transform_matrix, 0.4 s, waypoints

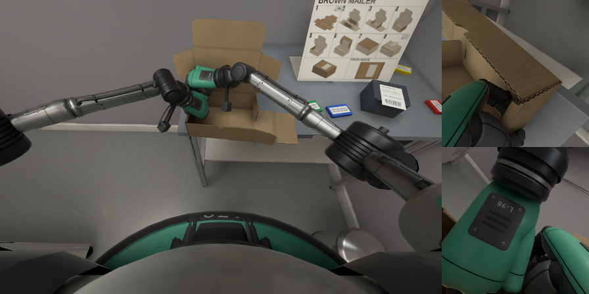R 560 103 84, 34 35 -87, 10 91 40, 0, tips 21 44 80, 17 53 126, 6 44 74, -10 40 66, -23 39 60. L 517 107 31, 56 32 -77, 6 91 42, 10, tips 13 -35 123, 24 -61 125, 6 -59 124, -10 -43 56, -22 -42 51. Base. Head 0 57. Camera 87 1 514, 50 0 -87, 0 -100 0
right matrix: -0.933 0.102 0.344 0.560 0.227 0.911 0.345 0.103 -0.278 0.400 -0.873 0.084; gripper: 0.000; thumb: 0.021 0.044 0.080; index: 0.017 0.053 0.126; middle: 0.006 0.044 0.074; ring: -0.010 0.040 0.066; little: -0.023 0.039 0.060
left matrix: -0.829 0.063 0.556 0.517 0.282 0.906 0.317 0.107 -0.484 0.420 -0.768 0.031; gripper: 0.010; thumb: 0.013 -0.035 0.123; index: 0.024 -0.061 0.125; middle: 0.006 -0.059 0.124; ring: -0.010 -0.043 0.056; little: -0.022 -0.042 0.051
base: 0.000 0.000 0.000
head: 0.001 0.999

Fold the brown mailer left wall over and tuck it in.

right matrix: -0.936 0.107 0.335 0.565 0.212 0.931 0.296 0.095 -0.280 0.349 -0.894 0.094; thumb: 0.022 0.044 0.080; index: 0.018 0.042 0.122; little: -0.022 0.039 0.060
left matrix: -0.828 0.051 0.559 0.519 0.283 0.898 0.337 0.109 -0.485 0.437 -0.758 0.017; gripper: 0.000; thumb: 0.016 -0.044 0.121; index: 0.023 -0.057 0.124; middle: 0.006 -0.056 0.123; little: -0.022 -0.041 0.052
